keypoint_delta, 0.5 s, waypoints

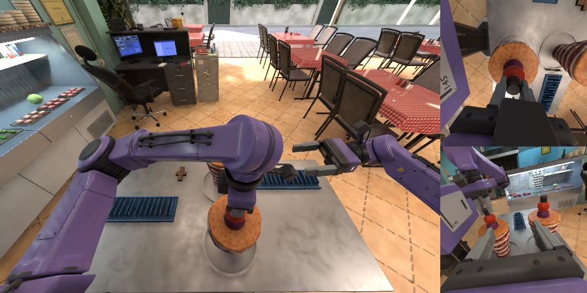R 245 334 283, -99 17 -1, -1 0 100, 80. L 42 361 157, 0 100 1, 12 0 99, 31. Base. Head 0 45. Camera 720, 0 70 71, 100 0 0

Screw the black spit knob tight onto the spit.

R499500500 L499500501517500490484500510 B500500500
